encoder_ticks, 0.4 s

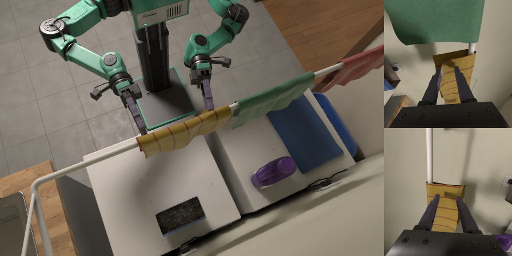R joints 112 66 -103 103 13 -34 -5, 664 -264 1490, 100 5 4, 4 0 -100, 42. L joints 88 13 -76 80 3 -52 -15, 682 -62 1483, 97 -25 4, -4 0 100, 32. Torso joints 936. Camera 948 -281 2245, -29 18 -94, 40 92 6
3319,2798,875,3222,2193,1661,1992,42,3051,2192,1187,2958,2082,1451,1872,32,936

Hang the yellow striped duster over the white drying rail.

3318,2798,875,3222,2193,1661,1992,42,3046,2206,1191,3005,2084,1420,1868,40,936
